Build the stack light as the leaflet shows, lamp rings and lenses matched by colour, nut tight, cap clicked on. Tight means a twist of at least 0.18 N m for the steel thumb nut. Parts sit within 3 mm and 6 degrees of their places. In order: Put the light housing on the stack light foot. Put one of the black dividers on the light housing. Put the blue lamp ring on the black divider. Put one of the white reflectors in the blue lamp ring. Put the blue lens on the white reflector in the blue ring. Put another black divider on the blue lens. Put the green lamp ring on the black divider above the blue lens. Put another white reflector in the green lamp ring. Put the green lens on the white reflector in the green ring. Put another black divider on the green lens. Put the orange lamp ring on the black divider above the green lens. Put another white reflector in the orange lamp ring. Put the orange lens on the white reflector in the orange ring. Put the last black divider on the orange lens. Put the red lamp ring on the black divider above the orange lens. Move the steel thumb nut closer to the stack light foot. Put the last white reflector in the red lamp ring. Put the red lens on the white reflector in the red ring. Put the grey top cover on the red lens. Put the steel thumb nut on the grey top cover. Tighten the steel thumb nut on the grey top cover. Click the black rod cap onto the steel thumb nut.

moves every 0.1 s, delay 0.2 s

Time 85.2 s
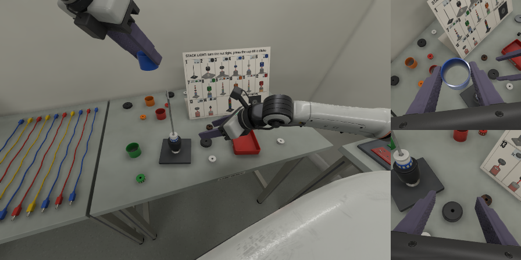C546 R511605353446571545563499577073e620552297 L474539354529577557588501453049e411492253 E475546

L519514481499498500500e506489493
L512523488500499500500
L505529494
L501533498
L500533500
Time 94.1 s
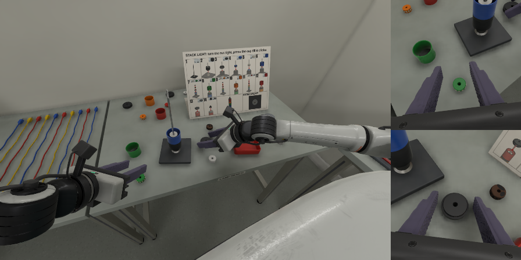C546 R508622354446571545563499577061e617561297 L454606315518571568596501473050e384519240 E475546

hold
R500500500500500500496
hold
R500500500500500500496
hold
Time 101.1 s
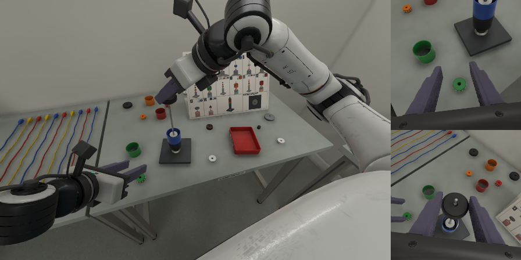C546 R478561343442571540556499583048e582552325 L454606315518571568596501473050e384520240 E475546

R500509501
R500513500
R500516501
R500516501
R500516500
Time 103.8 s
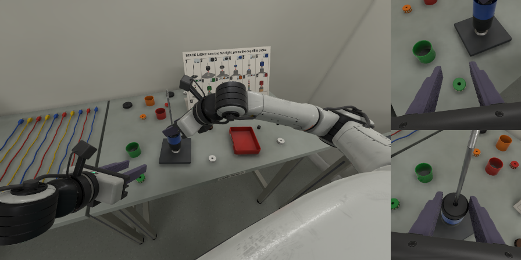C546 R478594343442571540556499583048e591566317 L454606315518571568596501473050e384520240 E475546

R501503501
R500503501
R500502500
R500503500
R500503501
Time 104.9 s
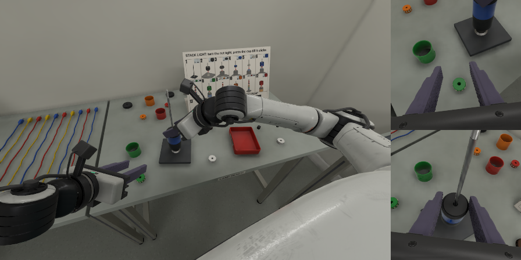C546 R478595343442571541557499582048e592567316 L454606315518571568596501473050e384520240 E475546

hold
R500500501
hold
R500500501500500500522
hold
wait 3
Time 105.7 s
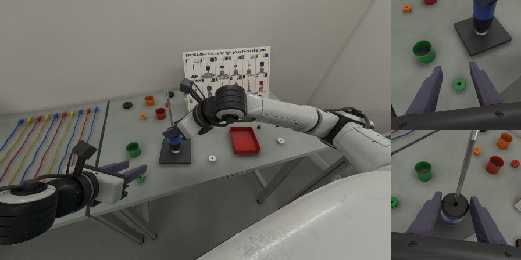C546 R478595343442571541557499582070e592567316 L454606315518571568596501473050e384519240 E475546

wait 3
R504500496 L500503500
R510500493 L500507500
R515500490 L500510500
R518499488 L500513500
R522501487499499500500 L501516500
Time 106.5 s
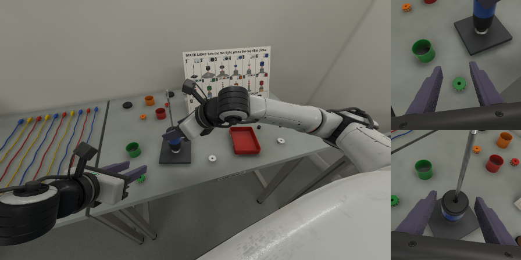C546 R481595341442571541557499582070e596565314 L454608315518571568596501473050e384522241 E475546

R525504487499498500500 L501517501
R525509490500497500500 L500517501
R524514495500496500500 L500516500e497522499
R524516498500494500500 L500514500e497520498
R524517499500494500496 L499511500
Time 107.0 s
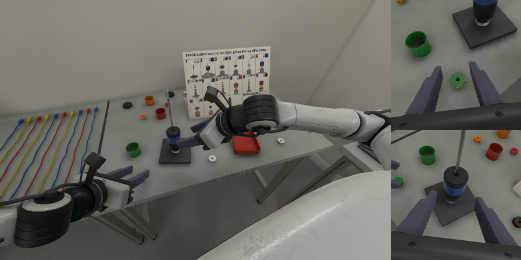C546 R493598335441571538554499584070e612557305 L455618315518571568596501473050e383532242 E475546

R522517499500495500500 L500507500
R520515499500495500500 L500505500
R517513499500495500496
R514511500500496500500
R511508500500498499496
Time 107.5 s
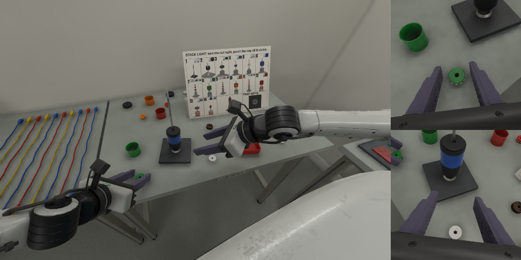C546 R506607334437571532545499590063e623545294 L454622315518571568596501473050e383536242 E475546

R508506500499499499500
R504503500500499500496
hold
R500500500500500500495
hold
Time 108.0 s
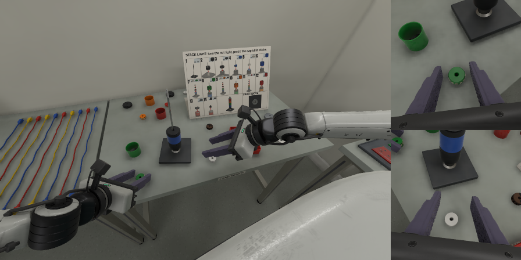C546 R510610334436571530541499591055e625542292 L454622315518571568596501473050e383536242 E475546

L500500500500500500496
hold
hold
L500500500500500500496
hold
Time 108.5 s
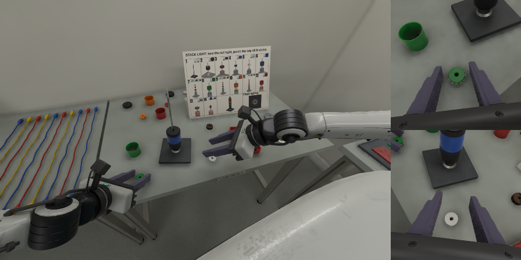C546 R510610334436571530541499591050e625542292 L454622315518571568596501473046e383536242 E475546

L500500500500500500496
hold
L500501500500500500496
hold
L500500500500500500496
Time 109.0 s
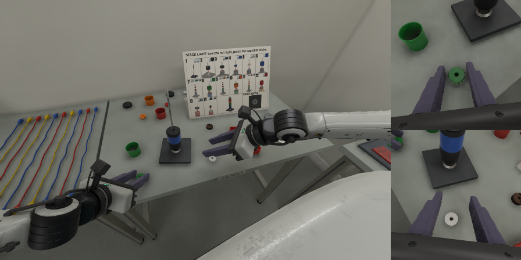C546 R510610334436571530541499591050e625542292 L455622315518571568596501473034e383536242 E475546

hold
L500500500500500500496
L500500500
L500500500500500500496
hold
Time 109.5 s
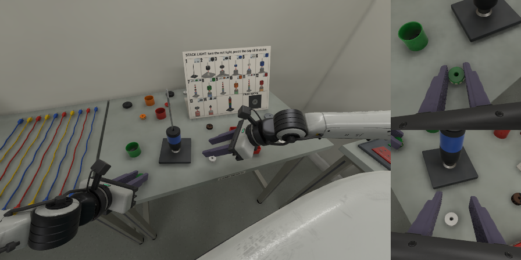C546 R510610334436571530541499591050e625542292 L455622315518571568596501473027e383536242 E475546

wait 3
L501493501
L501484503
L501476505500501500500
L501470506e502470499
L502463507500501500500
L504460508500502500500
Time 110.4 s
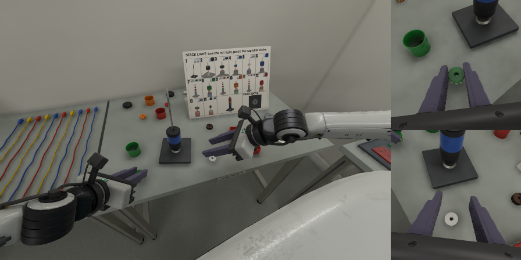C546 R510610334436571530541499591050e625542292 L455614317519571568596501473027e383527242 E475546

L505460508500502500500
L505459508500502500500e510461493
L505459508500502500500
L506459508500502500500
L506460508500502500500
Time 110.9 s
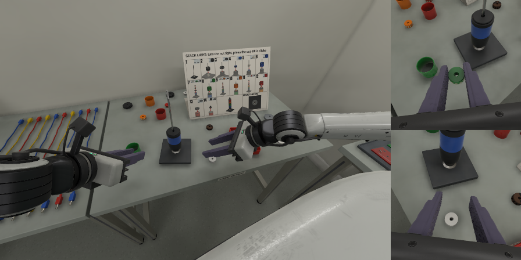C546 R510611334436571530541499591050e625542292 L457592321521570568595501470027e387507238 E475546

L505460508499502500500e516465488
L505460508499503500500e517467487
L506460508500503500500e514474487
L506460508
L506459509500502500500
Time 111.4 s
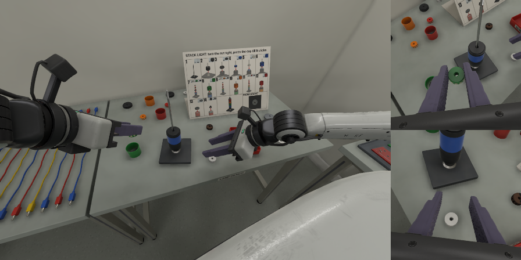C546 R510610334436571530541499591050e625542292 L460572325524571566594501466027e394492233 E475546

L508460510500503500500
L510462511
L517471515500502500500e512495511
L525481520500503500500e518495520
L528495522501503500500e521497524
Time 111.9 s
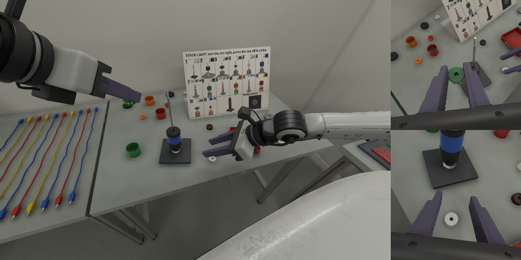C546 R510610334436571530541499591050e625542292 L465548331526571565592501462027e399486232 E475546

L527506521e521499524
L523510518501501499500e519501522
L519509515
L514507511500501500500
L510504507
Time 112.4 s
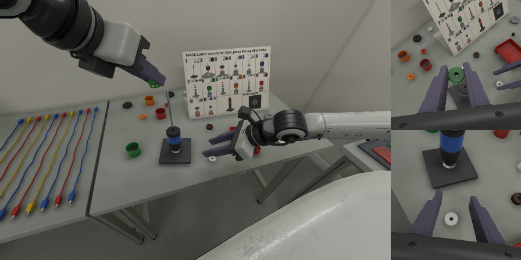C546 R510610334436571530541499591050e625542292 L479547342529571564591501458027e410485245 E475546

L505502503
L501501501
hold
hold
hold
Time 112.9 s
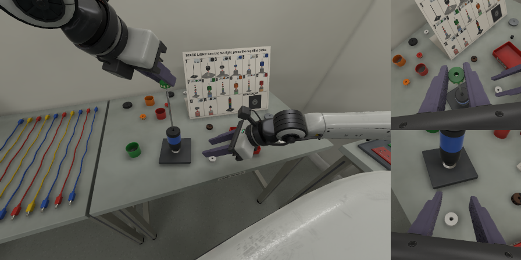C546 R510610334436571530541499591050e625542292 L483549345529571564590501457027e412486247 E475546

L500501499
L500503499
L500504500
L500504500
L500504500
L500505500
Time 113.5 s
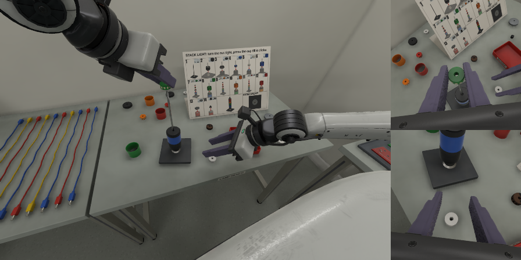C546 R510610334436571530541499591050e625542292 L483551344530571564590501457027e412486247 E475546

L500505500
L500505500
L500505500
L500505500
L500505500
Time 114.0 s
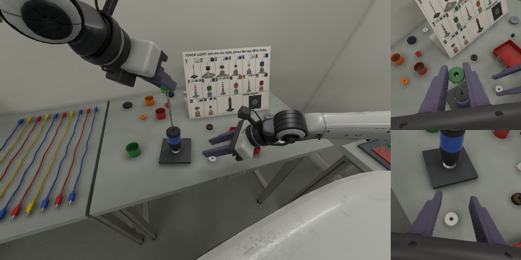C546 R510610334436571530541499591050e625542292 L483553344530571564590501457027e412487248 E475546

L500505499
L500505499e502498500
L499506500e502498500
L500506500
L500505500
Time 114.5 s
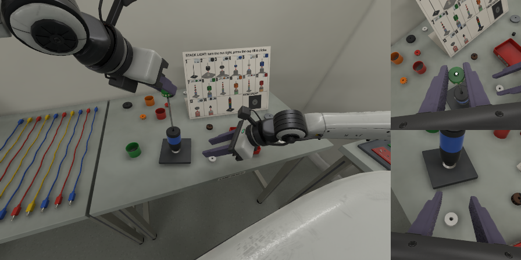C546 R510610334436571530541499591050e625542292 L483556344530571564590501457027e413487248 E475546

L500505500
L500505500
L500505500
L500505500
L500505500
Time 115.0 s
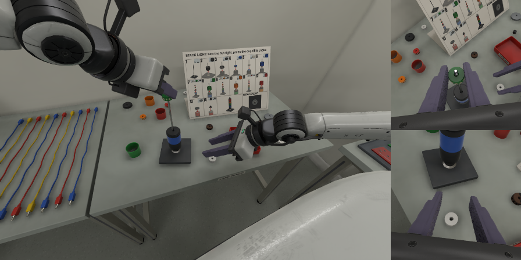C546 R510610334436571530541499591050e625542292 L483559344530571564590501457027e413487249 E475546

L500504500
hold
L500501500
hold
hold
L500503500
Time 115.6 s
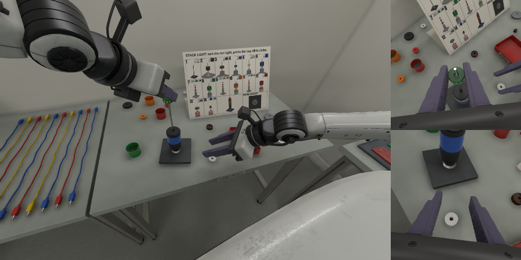C546 R510610334436571530541499591050e625542292 L483561344530571564590501457027e414487250 E475546

L500506499
L500510499
L500513499
L500515499e505500503
L499516499e505501504
L499517499e504503505
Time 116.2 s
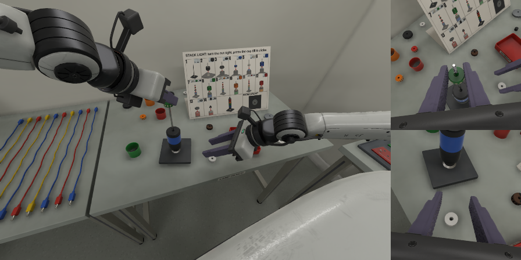C546 R510610334436571530541499591050e625542292 L483566344530571564590501457027e415488251 E475546

L499517499e503504506
L500517499e502505506
L500517499e501506507
L500516499e500508507
L499516500e498509506
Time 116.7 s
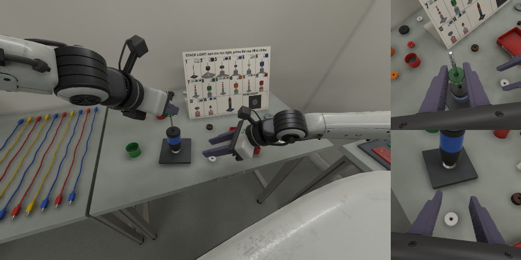C546 R510610334436571530541499591050e625542292 L483575344530571564590501457027e416490254 E475546

L499517499
L500516499
L500516499
L500514499
L500512499
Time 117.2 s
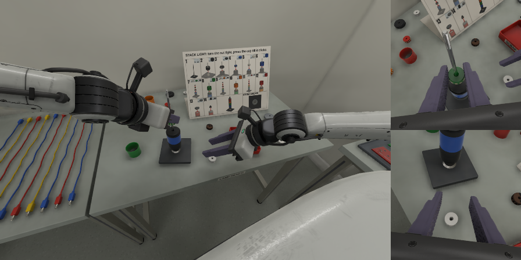C546 R510610334436571530541499591050e625542292 L483584344530571564590501457027e414497259 E475546

L500510499
L499507499
L499505499
hold
hold
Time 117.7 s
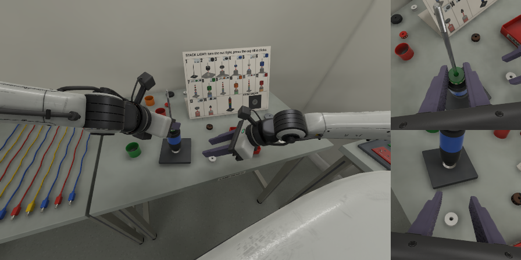C546 R510610334436571530541499591050e625542292 L483589344530570564590501457027e413502261 E475546

hold
L500501500
L499502500
hold
L500501500
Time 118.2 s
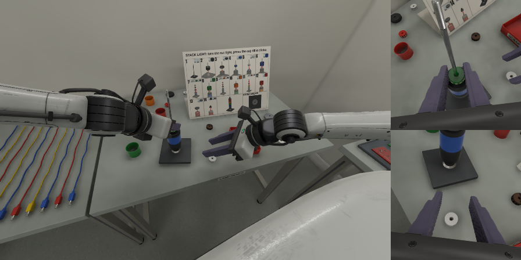C546 R510610334436571530541499591050e625542292 L483590344530571564590501457027e413502261 E475546

L500502500
L500502500
L500502500
hold
L500501500
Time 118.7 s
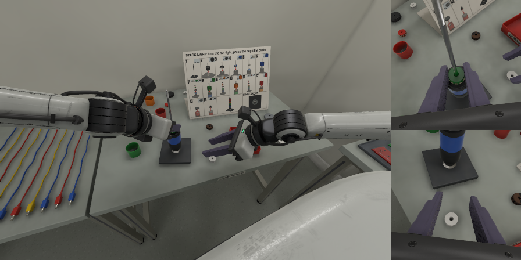C546 R510610334436571530541499591050e625542292 L483592344530571564590501457027e413503261 E475546

L499502500
L500502500
L500503500
L500504500
L500500500
hold
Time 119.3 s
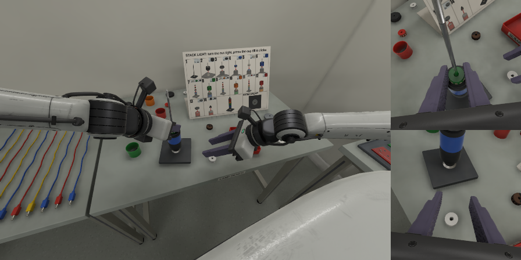C546 R510610334436571530541499591050e625542292 L483592345530570564590501457027e412504262 E475546

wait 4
L500500500500500500540
L500500500500500500540
L500500500500500500540
L500500500500500500540
L500500500500500500532
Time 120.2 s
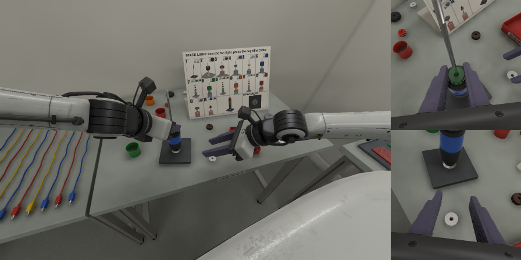C546 R510610334436571530541499591050e625542292 L483592344530571564590501457040e413504261 E475546

hold
hold
hold
hold
hold
